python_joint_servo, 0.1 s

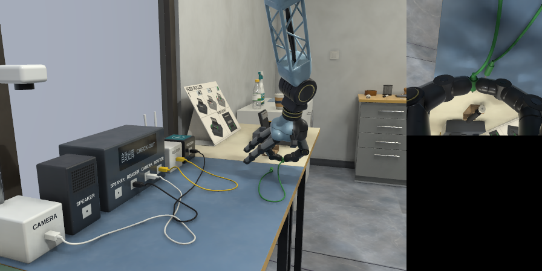R joints 8 63 -43 120 -56 -21 31, 463 -481 51, 8 -41 -91, 100 2 8, 4, tips 0 -16 158, 30 119 162, 0 12 160, -30 119 162. Torso joints 604. Camera 603 678 382, 11 -97 -21, -99 -11 -1
arm.servo_j([0.133, 1.093, -0.746, 2.100, -0.980, -0.367, 0.545])
arm.gripper.move(0.004)
arm.move_thumb(0.000, -0.016, 0.158)
arm.move_index(0.030, 0.119, 0.162)
arm.move_middle(0.000, 0.012, 0.160)
arm.move_ring(-0.030, 0.119, 0.162)
torso.move(0.604)

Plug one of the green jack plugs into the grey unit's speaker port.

arm.servo_j([0.093, 1.030, -0.752, 2.141, -1.017, -0.365, 0.513])
arm.gripper.move(0.000)
arm.move_thumb(0.000, -0.006, 0.152)
arm.move_index(0.030, 0.119, 0.161)
arm.move_middle(0.000, -0.002, 0.152)
arm.move_ring(-0.030, 0.119, 0.161)
